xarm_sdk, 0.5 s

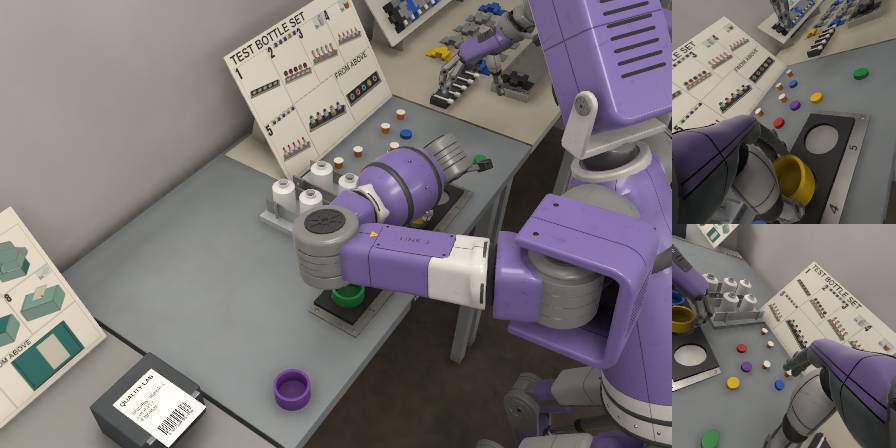R 449 -344 162, 0 -1 -100, 87 50 0, 96, tips 15 -12 123, 24 105 124, 6 106 125, -10 40 66. L 414 -76 49, 0 0 -100, -82 57 0, 51, tips 15 -12 125, 24 -77 125, 7 -78 126, -10 -43 56. Base. Camera -17 792 922, 42 -58 -70, -81 -58 -1
right.set_servo_cartesian([448.6, -344.2, 161.8, -179.9, 0.3, 119.9])
right.set_gripper_position(850)
right.move_thumb(15.0, -12.3, 123.0)
right.move_index(23.8, 105.4, 124.3)
right.move_middle(6.1, 106.3, 125.3)
right.move_ring(-10.1, 40.3, 66.0)
left.set_servo_cartesian([414.4, -75.7, 49.4, -179.9, 0.1, -124.9])
left.set_gripper_position(450)
left.move_thumb(15.0, -11.9, 124.5)
left.move_index(24.2, -77.4, 125.5)
left.move_middle(6.6, -78.0, 125.5)
left.move_ring(-9.8, -42.5, 56.4)
base.move(0.0, 0.0, 0.0)

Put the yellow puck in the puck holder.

right.set_servo_cartesian([448.6, -344.0, 161.7, -179.9, 0.3, 119.9])
right.move_thumb(14.9, -12.0, 123.1)
right.move_middle(5.4, 106.3, 125.3)
right.move_ring(-10.0, 40.4, 65.9)
left.set_servo_cartesian([417.0, -76.4, 39.0, -179.9, 0.1, -124.8])
left.set_gripper_position(319)
left.move_thumb(16.2, -33.1, 121.5)
left.move_index(22.7, -66.1, 124.2)
left.move_middle(6.3, -67.5, 123.2)
left.move_ring(-9.8, -42.1, 56.6)
base.move(-0.2, 0.1, 0.0)
